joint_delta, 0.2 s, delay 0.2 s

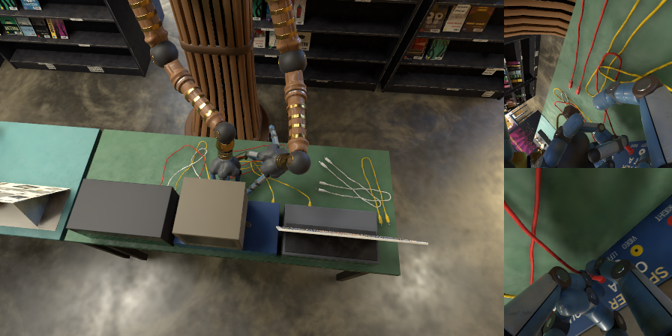R joints -34 19 -11 66 -23 -62 52, 681 151 840, 55 -1 -83, 83 -1 55, 0, tips 0 17 152, 11 -2 179, 0 -24 111, -10 -2 179. L joints 50 24 -48 74 51 -114 -96, 549 280 916, -36 -53 -77, 4 81 -58, 25, tips 0 23 163, 146 0 157, 0 -22 162, -140 0 163. Torso joints 589. Base. Camera 1104 346 2061, -41 -7 -91, -11 99 -3

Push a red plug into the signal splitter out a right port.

R503511502486503505494500t500503498i484501490m500498502r516503490 L499501500498501501500501t500500500i500500500m500500500r494500494 B500500500
